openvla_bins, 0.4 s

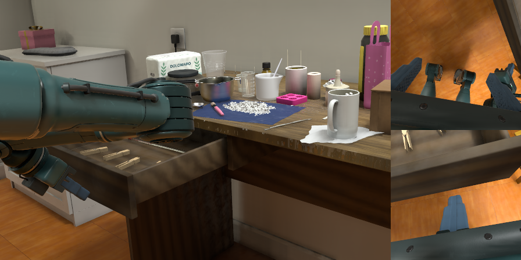R -226 126 893, 52 55 65, 70 16 -69, 0. L -505 -110 876, 6 96 29, 100 -6 -2, 110. Camera 384, -6 -96 -29

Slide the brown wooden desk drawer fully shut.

135 126 134 130 129 128 0 128 128 128 128 128 128 255
